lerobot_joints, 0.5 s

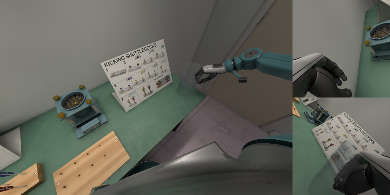R joints 111 89 -119 87 143 -51 -80, 455 -459 128, 15 17 -97, 62 75 23, 0, tips 15 41 124, 20 53 125, 3 52 126. L joints 55 80 -25 85 97 -76 -25, 493 509 253, 0 0 -100, -90 43 0, 19, tips 15 -30 125, 21 -64 126, 4 -64 125. Torso joints 266. Base. Head -19 53. Camera 155 -24 533, 57 -20 -80, -33 -95 0
{"right_j1.pos": 111.1, "right_j2.pos": 89.3, "right_j3.pos": -119.1, "right_j4.pos": 87.3, "right_j5.pos": 143.3, "right_j6.pos": -50.6, "right_j7.pos": -79.6, "right_grip.pos": 0, "right_thumb_x.pos": 15.2, "right_thumb_y.pos": 41.1, "right_thumb_z.pos": 123.8, "right_index_x.pos": 20.2, "right_index_y.pos": 53.4, "right_index_z.pos": 125.0, "right_middle_x.pos": 3.2, "right_middle_y.pos": 52.5, "right_middle_z.pos": 125.8, "left_j1.pos": 54.6, "left_j2.pos": 80.4, "left_j3.pos": -25.5, "left_j4.pos": 85.3, "left_j5.pos": 96.8, "left_j6.pos": -75.6, "left_j7.pos": -25.1, "left_grip.pos": 20, "left_thumb_x.pos": 15.0, "left_thumb_y.pos": -29.8, "left_thumb_z.pos": 124.5, "left_index_x.pos": 21.2, "left_index_y.pos": -64.3, "left_index_z.pos": 125.8, "left_middle_x.pos": 3.7, "left_middle_y.pos": -64.1, "left_middle_z.pos": 125.1, "t1.pos": 266.1, "forward.pos": 0.0, "left.pos": 0.0, "turn_left.pos": 0.0, "pan.pos": -19.0, "tilt.pos": 52.8}

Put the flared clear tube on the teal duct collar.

{"right_j1.pos": 109.6, "right_j2.pos": 91.6, "right_j3.pos": -120.2, "right_j4.pos": 87.8, "right_j5.pos": 152.6, "right_j6.pos": -48.0, "right_j7.pos": -87.2, "right_grip.pos": 0, "right_thumb_x.pos": 17.8, "right_thumb_y.pos": 67.3, "right_thumb_z.pos": 111.6, "right_index_x.pos": 19.5, "right_index_y.pos": 38.5, "right_index_z.pos": 117.4, "right_middle_x.pos": 4.6, "right_middle_y.pos": 41.5, "right_middle_z.pos": 119.8, "left_j1.pos": 54.5, "left_j2.pos": 80.4, "left_j3.pos": -25.5, "left_j4.pos": 85.3, "left_j5.pos": 96.9, "left_j6.pos": -75.5, "left_j7.pos": -25.1, "left_grip.pos": 20, "left_thumb_x.pos": 15.0, "left_thumb_y.pos": -29.9, "left_thumb_z.pos": 124.5, "left_index_x.pos": 21.2, "left_index_y.pos": -64.7, "left_index_z.pos": 125.8, "left_middle_x.pos": 3.7, "left_middle_y.pos": -64.1, "left_middle_z.pos": 125.1, "t1.pos": 266.2, "forward.pos": 0.0, "left.pos": 0.0, "turn_left.pos": 0.0, "pan.pos": -18.8, "tilt.pos": 52.8}
